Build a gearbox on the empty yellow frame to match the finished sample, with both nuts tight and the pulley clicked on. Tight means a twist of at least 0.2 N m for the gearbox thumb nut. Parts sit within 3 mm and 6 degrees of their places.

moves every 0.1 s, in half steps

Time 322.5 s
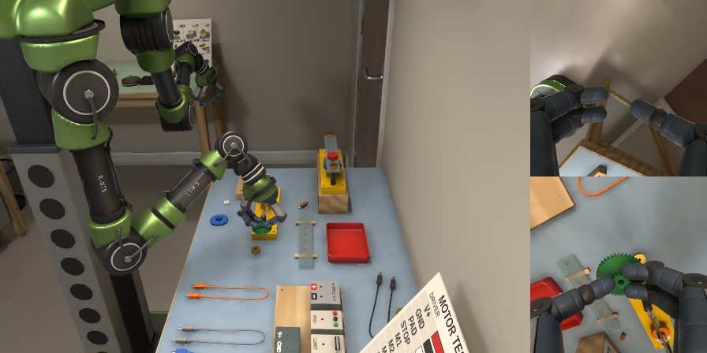C531 R493679494499600501406499535007t500488629i512512631m488512631e413660453 L435675698500600500589500546022t500520630i512481630m488481631e421649608

R512484591502460501500
R511484593502460501500
R509484594502464501500
R504488598502470501500
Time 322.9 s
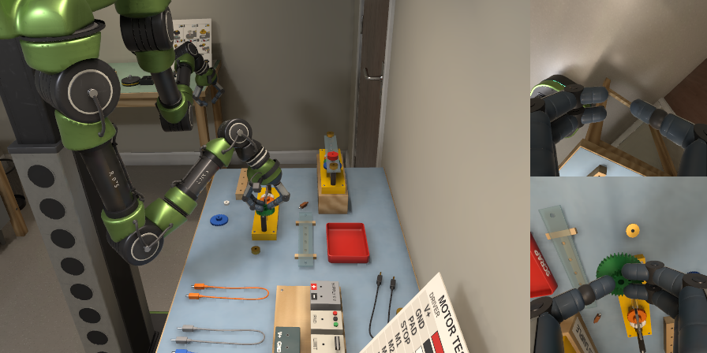C531 R495677511498600500401498513007t500488629i512512631m488512631e421660459 L435675698500600500589500546022t500520630i512481630m488481631e421649608

R501492601502474501500
R496496601502478501500
R495498601503480499500
R493502600503482499500
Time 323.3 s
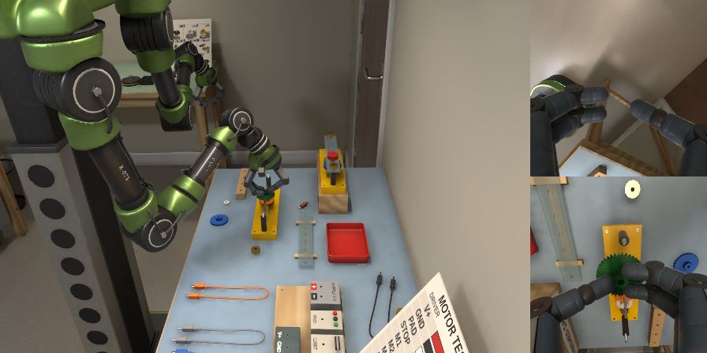C531 R495676529498600500400498499007t500488629i512512631m488512631e427658468 L435675698500600500589500546022t500520630i512481630m488481631e421649608

R493512595502482501500
R495522585502484501500
R496538557
R499548528
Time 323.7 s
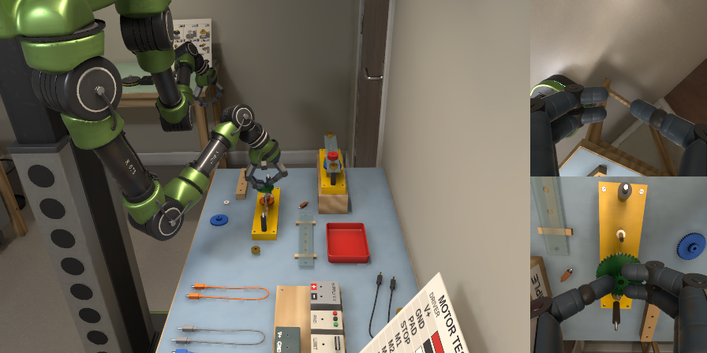C531 R494681542497600500400498491006t500488629i512512631m488512631e430656475 L435675698500600500589500546022t500520630i512481630m488481631e421649608

R498548505
R497538497
R498522495
hold
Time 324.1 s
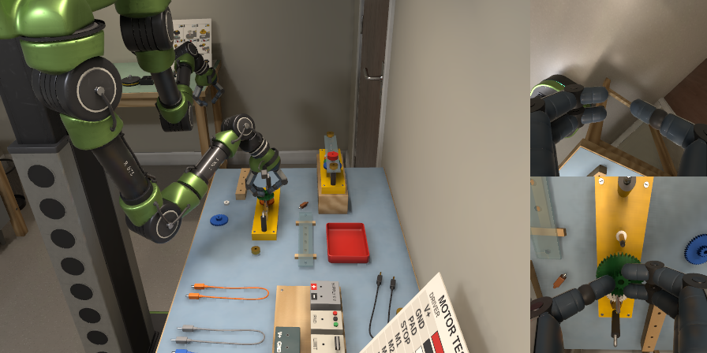C531 R494687542498600501400498491006t500488629i512511631m488512631e429657474 L435675698500600500589500546022t500520630i512481630m488481631e421649608

L498498499
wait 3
R498500499
R498502499
R498504499
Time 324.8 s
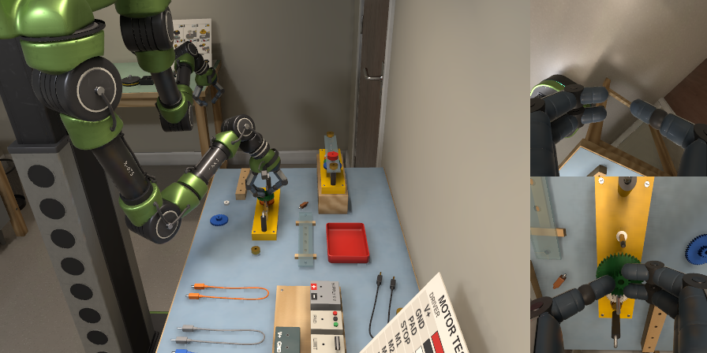C531 R494687542498600501400498491006t500488629i512511631m488512631e429657474 L435675698500600500589500546022t500520630i512481630m488481631e421649608

R499506497
R499506497
R499506497
hold
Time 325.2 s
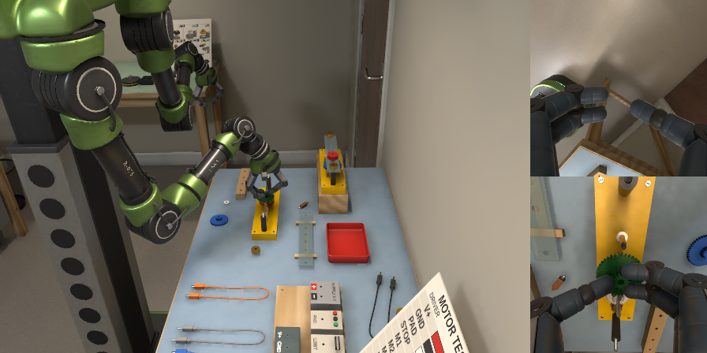C531 R494689542498600501400498491006t500488629i512511631m488512631e428657473 L435675698500600500589500546022t500520630i512481630m488481631e421649608

hold
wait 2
R498502499500498500500
R497506501499498502500
R497510501
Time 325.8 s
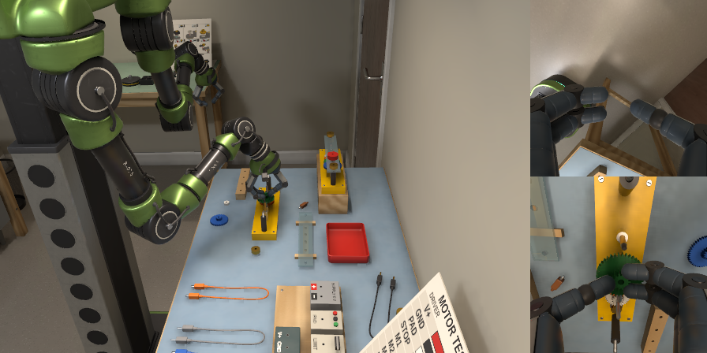C531 R494690542497600501401497490006t500488629i512511631m488512631e428657473 L435675698500600500589500546022t500520630i512481630m488481631e421649608

R498512499499498502500
R498512499
R497512497
R496512498
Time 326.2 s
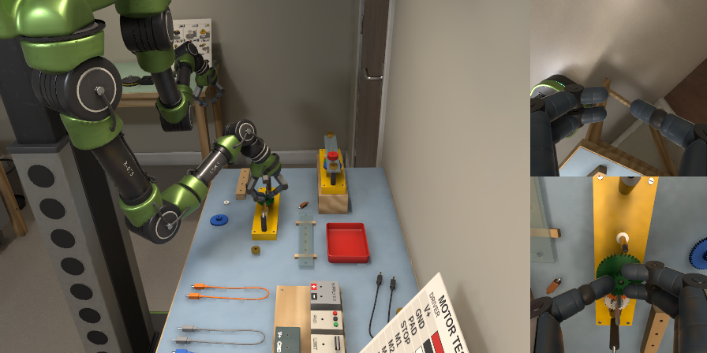C531 R494692543496600500401496490006t500488629i512511631m488512631e428657473 L435675698500600500589500546022t500520630i512481630m488481631e421649608

R496512498
R498508499
Ri500498499m500496497
hold
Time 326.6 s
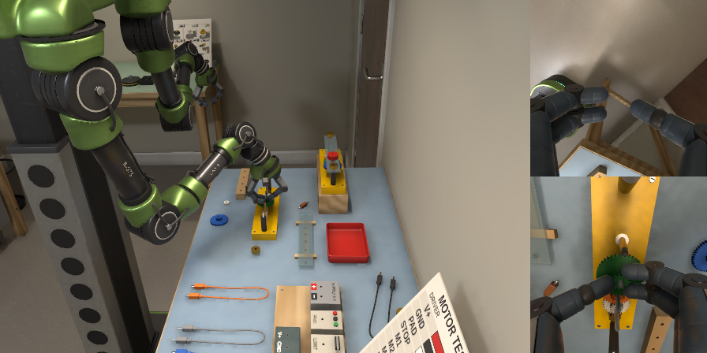C531 R494693543496600500401496489006t500488629i512512631m488512631e428657473 L435675698500600500589500546022t500520630i512481630m488481631e421649608

hold
hold
R499500497
hold
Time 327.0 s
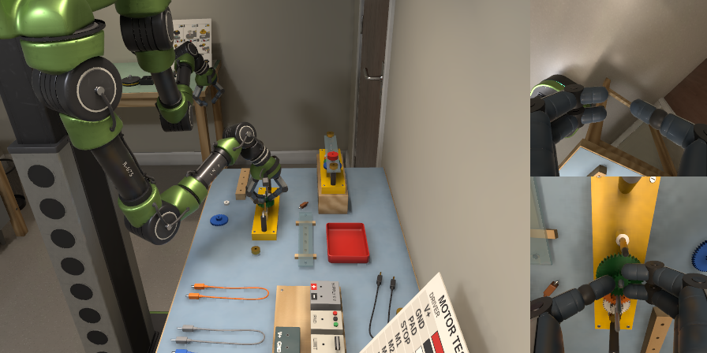C531 R494694543496600500401496489006t500488629i512512631m488511630e428657473 L435675698500600500589500546022t500520630i512481630m488481631e421649608

R500502496
R499504497
R499506497
R498506499
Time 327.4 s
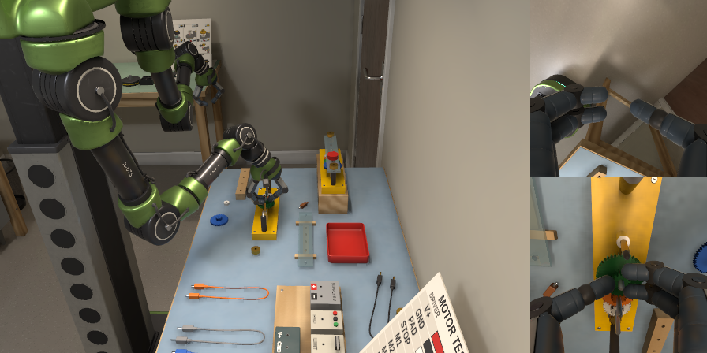C531 R494694542496600500401496490006t500488629i512512631m488511630e428657473 L435675698500600500589500546022t500520630i512481630m488481631e421649608

R498508499
R498508499
hold
hold
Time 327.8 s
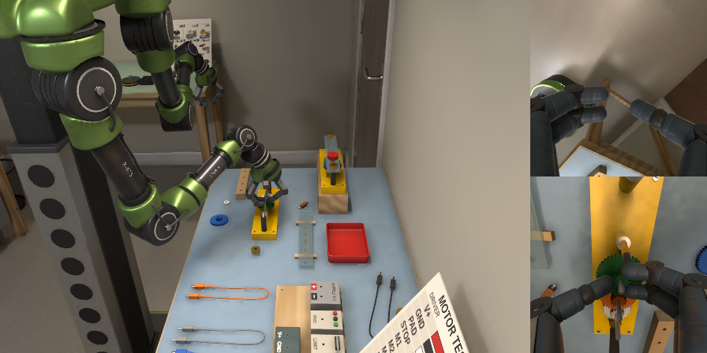C531 R494696542496600500401496489006t500488629i512512631m488511630e428657473 L435675698500600500589500546022t500520630i512481630m488481631e421649608

hold
Rt500502499m500497498
Rt500501500i500499500m500499500
Rt500499500i500501500m500501500
Rt500498500i500502500m500502500
Rt500496500i500504500m500504500
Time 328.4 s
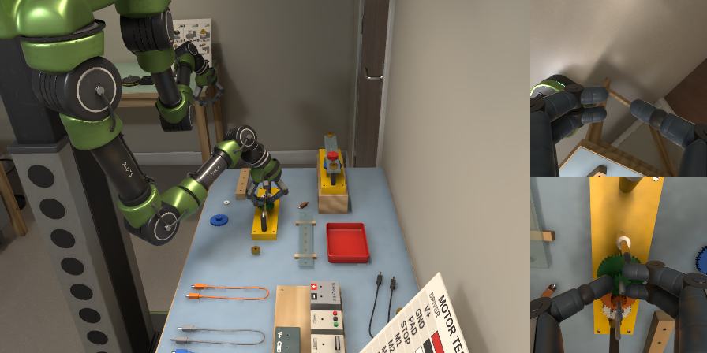C531 R494696542496600500401496489008t500487629i512512631m488512631e428657472 L435675698500600500589500546022t500520630i512481630m488481631e421649608

Rt500495500i500505500m500505500
Ri500505500
Rm500503500
hold
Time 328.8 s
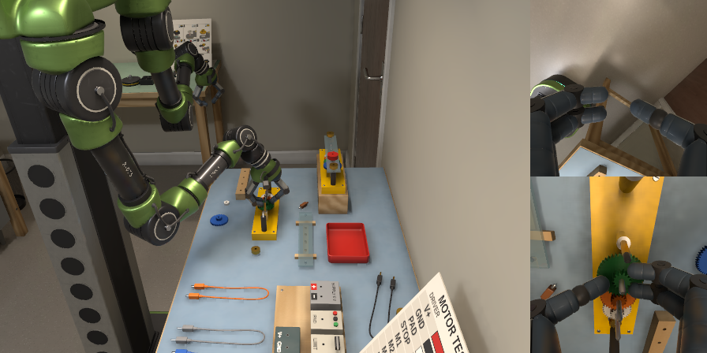C531 R494696542496600500401496489019t500482629i512518631m488517631e428657472 L435675698500600500589500546022t500520630i512481630m488481631e421649608

Rt500499501
hold
hold
R497484497
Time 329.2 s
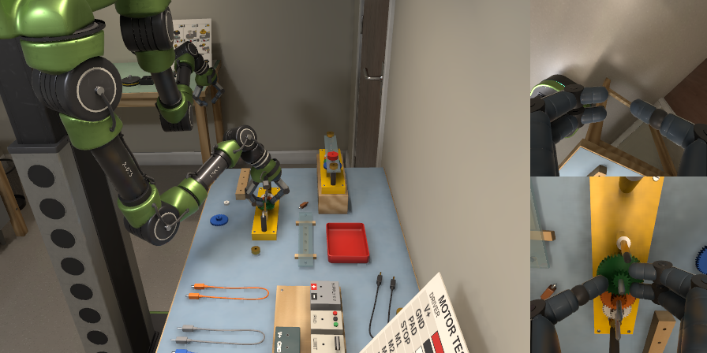C531 R494696542496600500401496489020t500481630i512518631m488518631e428657472 L435675698500600500589500546022t500520630i512481630m488481631e421649608

R497466497
R496442498
R492430499
R470442498501502498500
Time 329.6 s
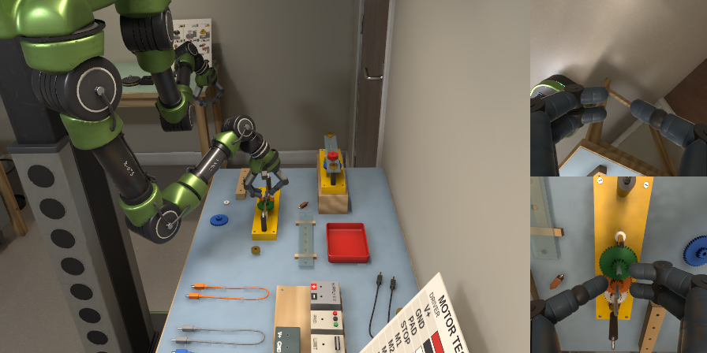C531 R493686542497600501401497490020t500481630i512518631m488518631e429657474 L435675698500600500589500546022t500520630i512481630m488481631e421649608

R446466498499506497500
R425494497499510497500
R413510498498512499500
R409518499500512500500
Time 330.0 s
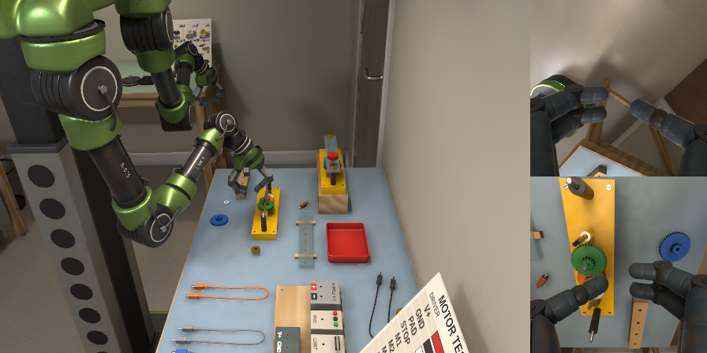C531 R481685542498600500400498495020t500481630i512518631m488518631e424658471 L435675698500600500589500546022t500520630i512481630m488481631e421649608

R409520497500512500500
R411522498500510500500
R416526497500510500500
R422540498
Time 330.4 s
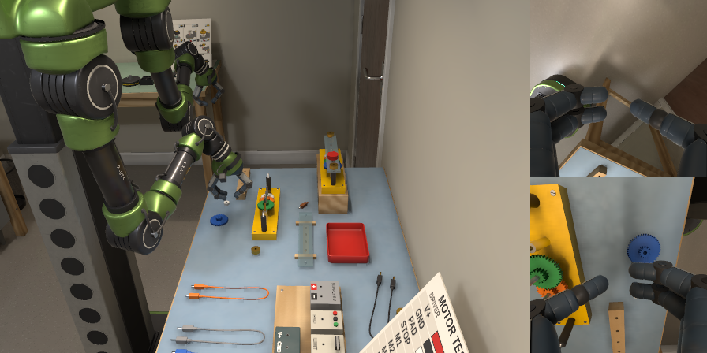C531 R466689542499600501400499502020t500481630i512518631m488518631e419659466 L435675698500600500589500546022t500520630i512481630m488481631e421649608

R435552499501504498500
R450558500
R466556498
R481546498500500500500
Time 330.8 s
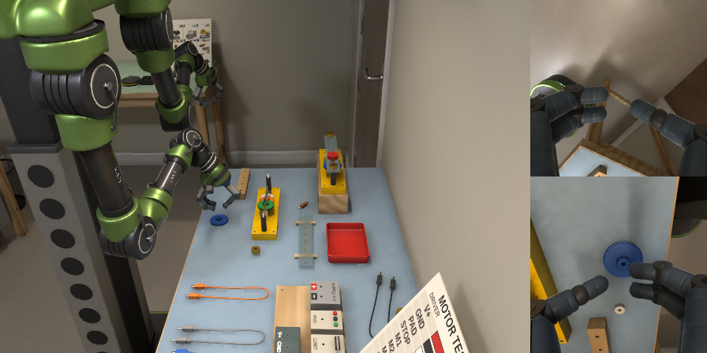C531 R458699542500600500400500503020t500481630i512518631m488518631e416660462 L435675698500600500589500546022t500520630i512481630m488481631e421649608

R490536498
R496520500
R498510499
hold
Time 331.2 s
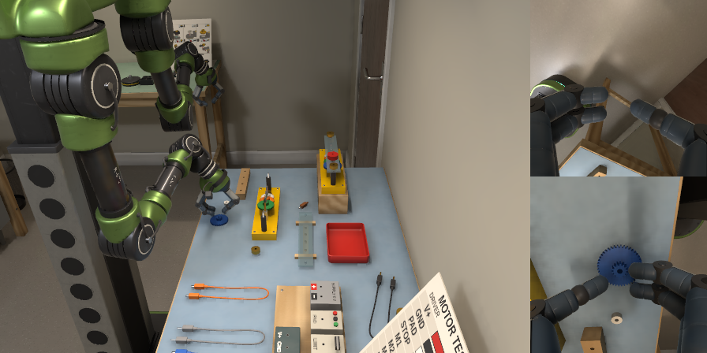C531 R457703542500600500400500503020t500481630i512518631m488518631e416660461 L435675698500600500589500546022t500520630i512481630m488481631e421649608

hold
hold
R501506498
R500512500
R500518500
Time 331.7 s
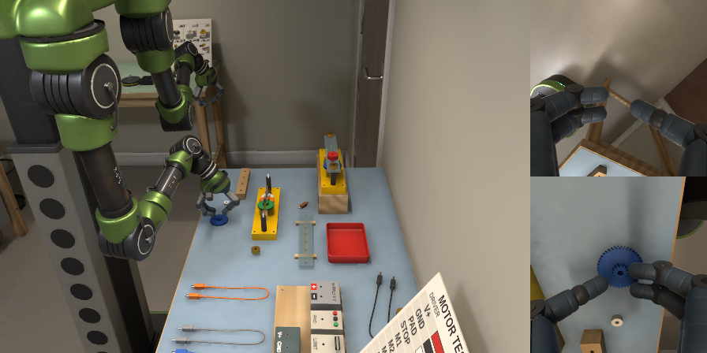C531 R457704542500600500400500503020t500481630i512518631m488518631e416660460 L435675698500600500589500546022t500520630i512481630m488481631e421649608

R500520500
R500518500
R499516497
R499512497
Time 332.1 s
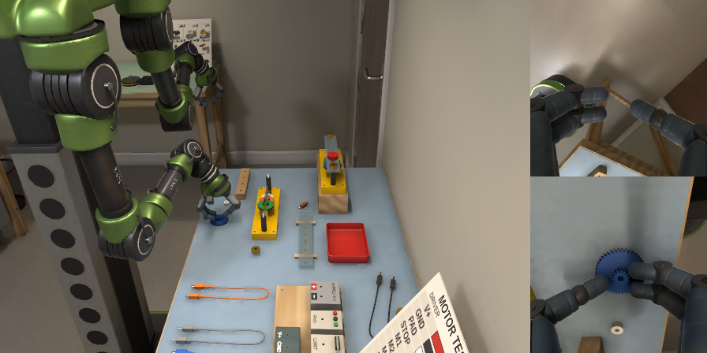C531 R457707542500600500400500503020t500481630i512518631m488518631e416660460 L435675698500600500589500546022t500520630i512481630m488481631e421649608

R499508497
R498504499
hold
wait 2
R501500498
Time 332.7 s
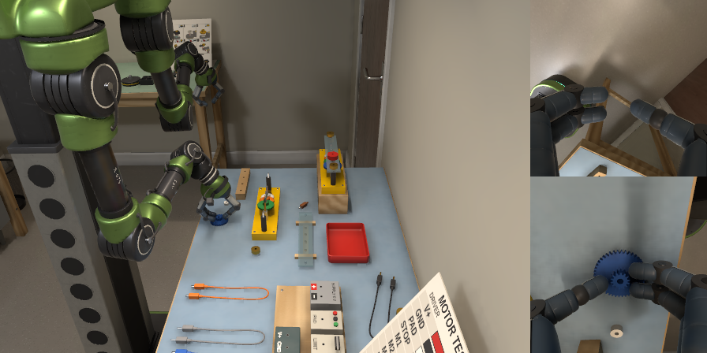C531 R457708543500600500400500503020t500481630i512518631m488518631e416660460 L435675698500600500589500546022t500520630i512481630m488481631e421649608

hold
R501502498
hold
R498504499
Rt500499500
R498502499
Rt500499500
R499500497
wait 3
Rt500504501i500495500m500495500
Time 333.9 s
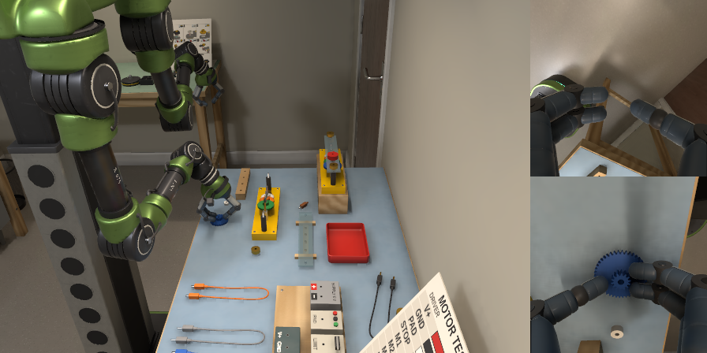C531 R457709543500600500400500503020t500481629i512518631m488518631e416660460 L435675698500600500589500546022t500520630i512481630m488481631e421649608

hold
Rt500505501i500495500m500495500
R498502499t500505500i500494500m500495500
Rt500505500i500494500m500494500
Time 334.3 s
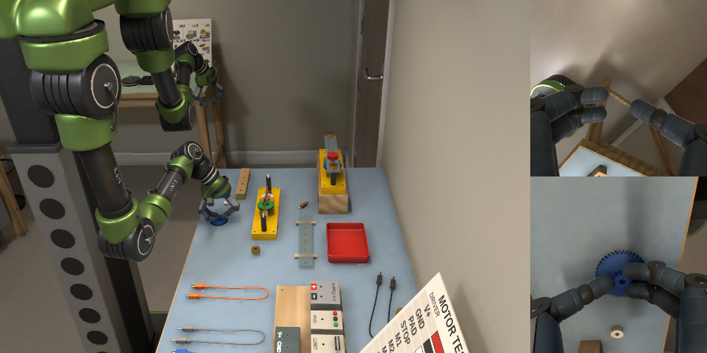C531 R457708543500600500400500503008t500487629i512513631m488512631e416660460 L435675698500600500589500546022t500520630i512481630m488481631e421649608

Rt500505500i500500499m500500499
Rt500501499i500498498m500499498
Rt500503498i500497498m500497498
Rt500503498i500495498m500495498
R499500497t500503498
hold
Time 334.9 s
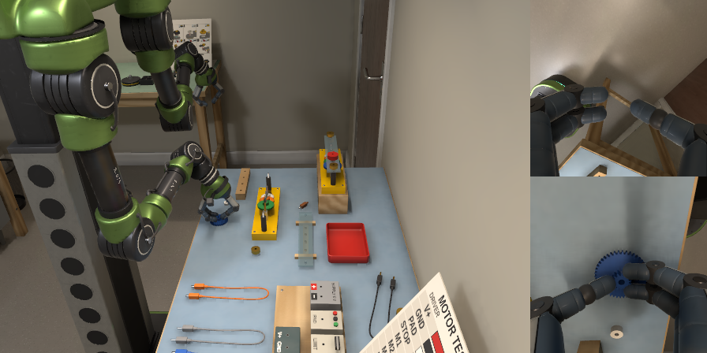C531 R457709543500600500400500503007t500488629i512512631m488512631e416660460 L435675698500600500589500546022t500520630i512481630m488481631e421649608

hold
R501496498
R501492498
R501484498
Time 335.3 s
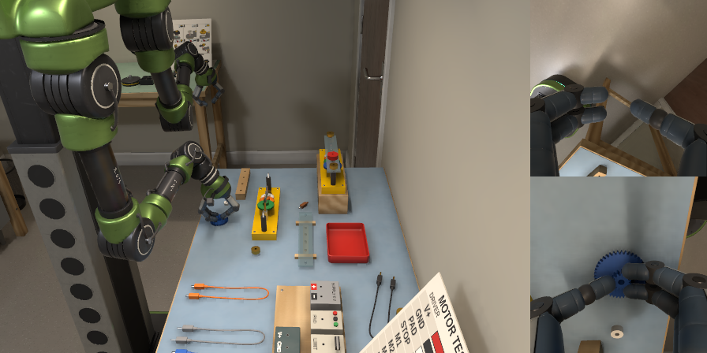C531 R457708542499600500400499503006t500488629i512512631m488512631e416660460 L435675698500600500589500546022t500520630i512481630m488481631e421649608

R500480500
R498476499
R498476499
R498478499
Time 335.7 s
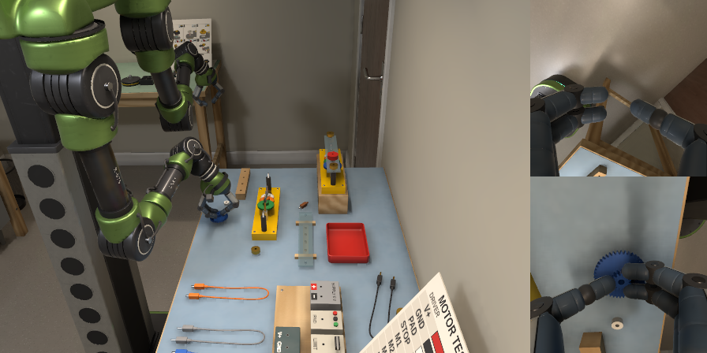C531 R457705542500600500400500503006t500488629i512512631m488512631e416660460 L435675698500600500589500546022t500520630i512481630m488481631e421649608

R498482499
R500488500
hold
hold
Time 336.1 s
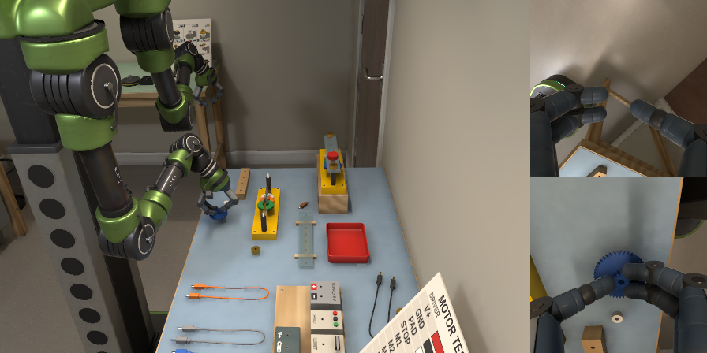C531 R457702543500600500400500503006t500488629i512512631m488512631e416660461 L435675698500600500589500546022t500520630i512481630m488481631e421649608

R499498497
hold
hold
R506484496
R516468494500498500500
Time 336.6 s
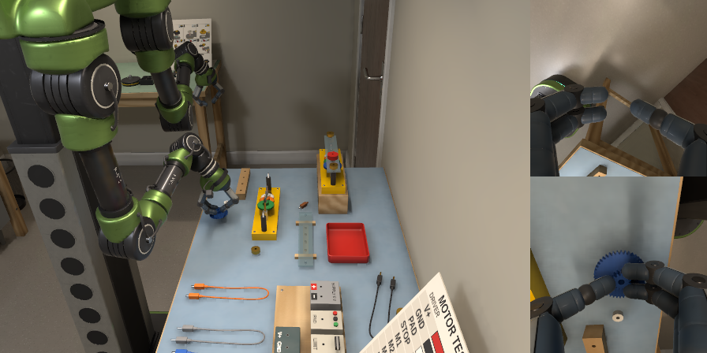C531 R458701542500600500400500503006t500488629i512512631m488512631e416660461 L435675698500600500589500546022t500520630i512481630m488481631e421649608

R527442493
R537426490499498502500
R548418486499498502500
R556422483499496502500
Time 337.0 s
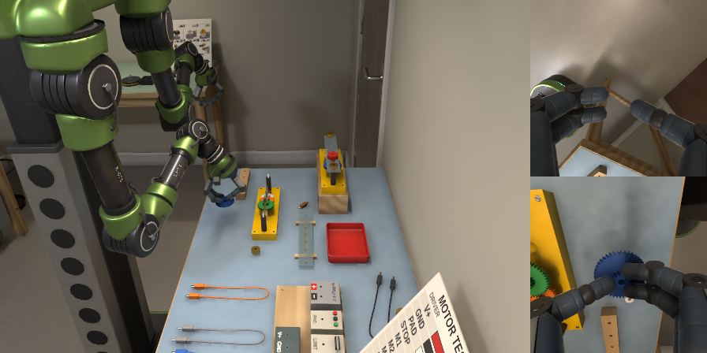C531 R465689541499600500400499501006t500488629i512512631m488512631e418659464 L435675698500600500589500546022t500520630i512481630m488481631e421649608

R568432480499496502500
R577442480501496503500
R585454477
R588462474499496502500
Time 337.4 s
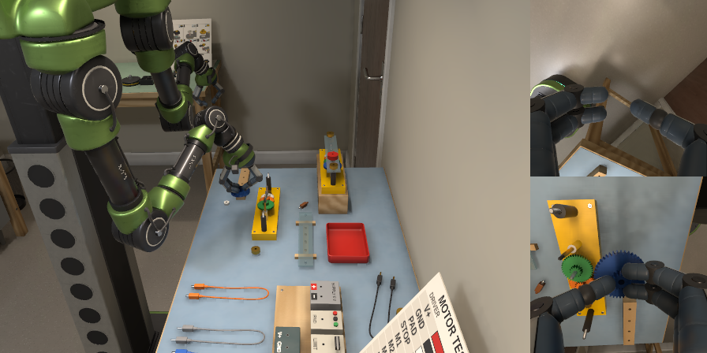C531 R478679537497600501400497499006t500488629i512512631m488511631e422659468 L435675698500600500589500546022t500520630i512481630m488481631e421649608

R591474473499496502500
R588486476
R568506480500498500500
R543526486
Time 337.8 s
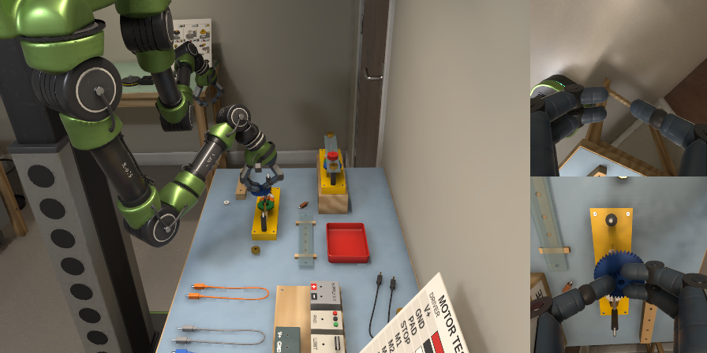C531 R492678534495600500400495497006t500488629i512512631m488511631e428657472 L435675698500600500589500546022t500520630i512481630m488481631e421649608

R521534492
R506532496
hold
R499508497
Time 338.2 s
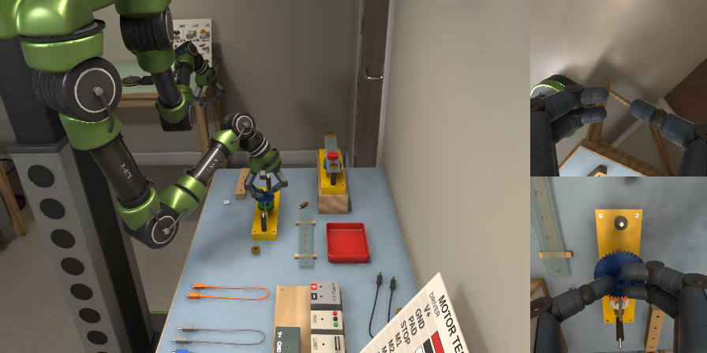C531 R494683533496600500400496497006t500488629i512512631m488511631e428657470 L435675698500600500589500546022t500520630i512481630m488481631e421649608

hold
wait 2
R496500498
R496504500
R496506500
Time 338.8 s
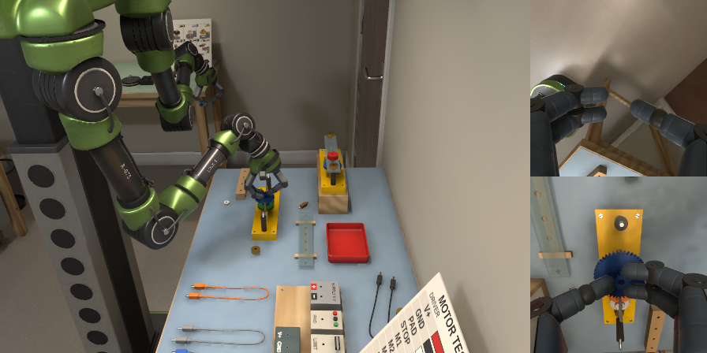C531 R494683533496600500400496497006t500488629i512512631m488511631e427658470 L435675698500600500589500546022t500520630i512481630m488481631e421649608

R498508499t500502499i500496497
R498508499
R498508499
R498508499
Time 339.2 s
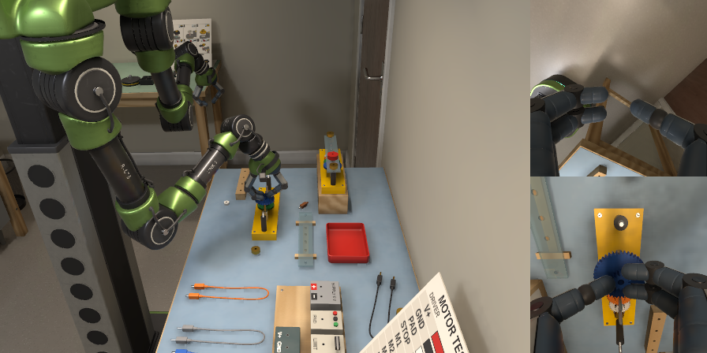C531 R494685533496600500400496497006t500488629i512511631m488511631e427658470 L435675698500600500589500546022t500520630i512481630m488481631e421649608

R499508497
R499506497
hold
hold
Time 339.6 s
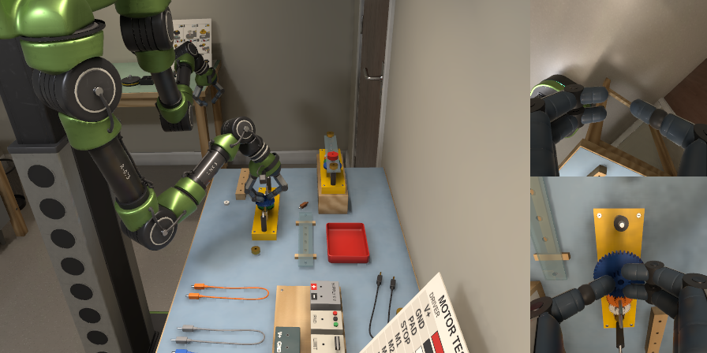C531 R494686533496600500400496497006t500488629i512511630m488511631e427658469 L435675698500600500589500546022t500520630i512481630m488481631e421649608

hold
R498500499
R496500498
R497502497
R497502497
R499504497
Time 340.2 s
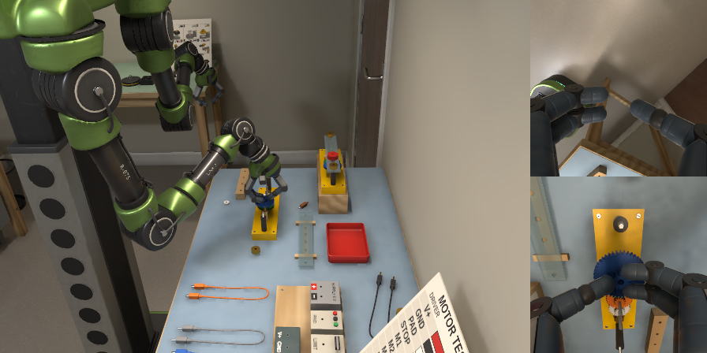C531 R494686533496600500400496497006t500488629i512511630m488511631e427658469 L435675698500600500589500546022t500520630i512481630m488481631e421649608

hold
R500504500
hold
R498502499
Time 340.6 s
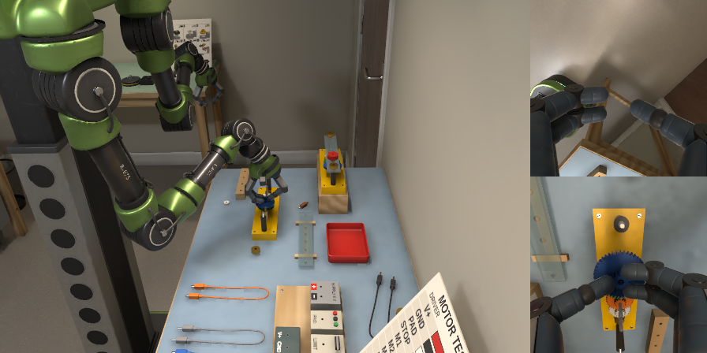C531 R494687533496600500400496497006t500488629i512511630m488511631e426658469 L435675698500600500589500546022t500520630i512481630m488481631e421649608

hold
hold
Ri500497499m500496497
hold
R498502499502500501500
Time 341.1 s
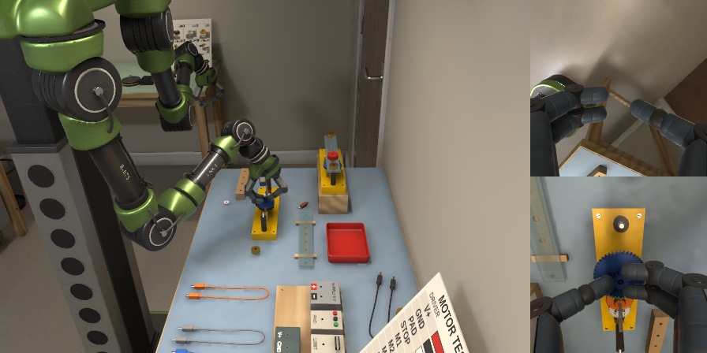C531 R494687533496600500400496497006t500488629i512511631m488511631e426658469 L435675698500600500589500546022t500520630i512481630m488481631e421649608

R496508498502502501500
R496510498
R496512498502502501500
R497512497502502501500
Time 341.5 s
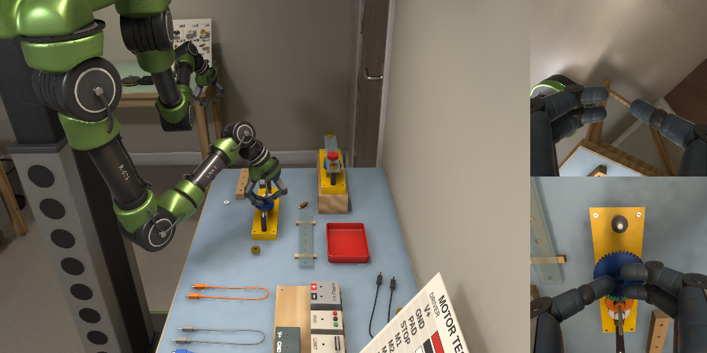C531 R493689533495600501400495498006t500488629i512511631m488511631e426658468 L435675698500600500589500546022t500520630i512481630m488481631e421649608

R499512497
R499512497
R499512497
hold
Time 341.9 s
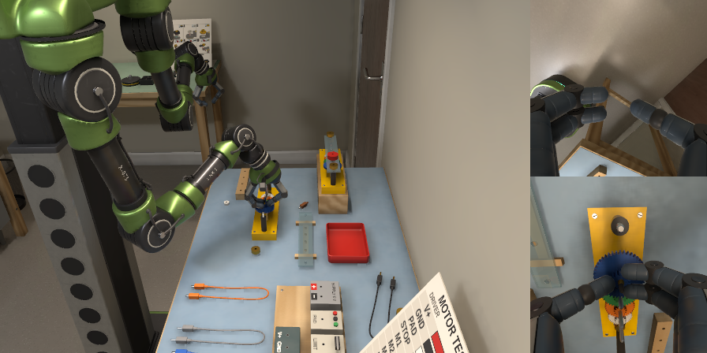C531 R494692533495600501400495498006t500488629i512511631m488511631e426658468 L435675698500600500589500546022t500520630i512481630m488481631e421649608

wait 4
R498500499
R498502499
R498504499
R498506499
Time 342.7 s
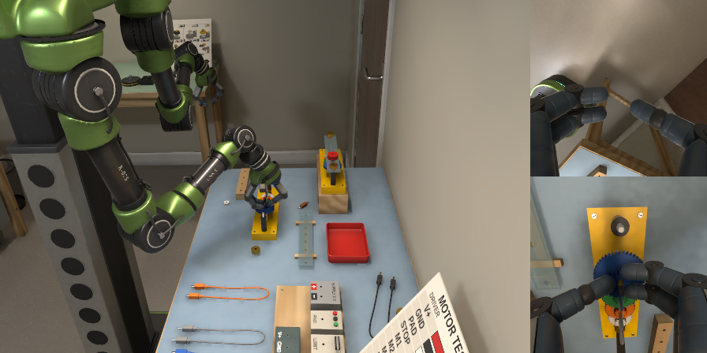C531 R493692533495600501400495499006t500488629i512511631m488511631e425658468 L435675698500600500589500546022t500520630i512481630m488481631e421649608

R496506498
R496506498
R499506497
R499504497
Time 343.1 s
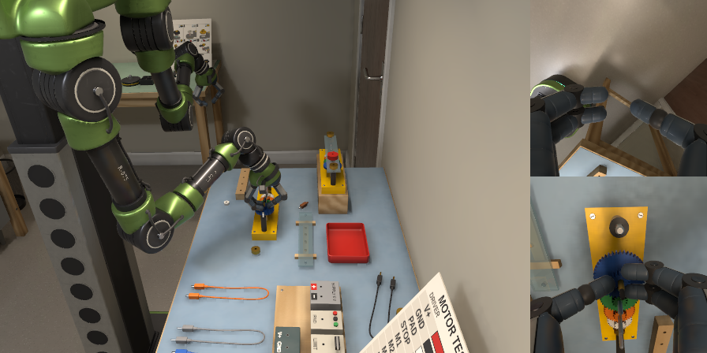C531 R493693533495600501400495499006t500488629i512511631m488511630e425658467 L435675698500600500589500546022t500520630i512481630m488481631e421649608

hold
hold
hold
Rt500501500i500499499m500498499
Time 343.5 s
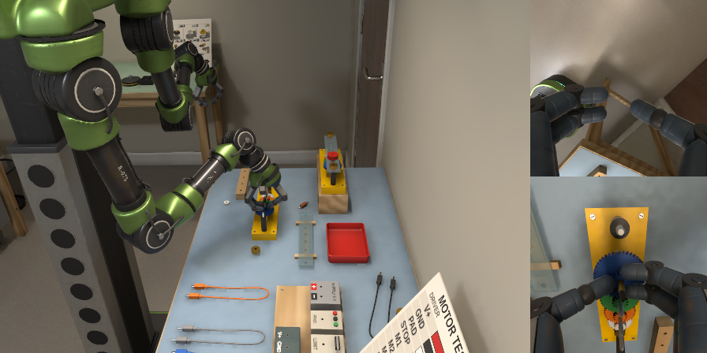C531 R493694533495600501400495499006t500488629i512511631m488511631e425658467 L435675698500600500589500546022t500520630i512481630m488481631e421649608

Rt500500499i500499500m500499500
Rt500498500i500502500m500502500
Rt500497500i500503500m500503500
Rt500496500i500505500m500505500
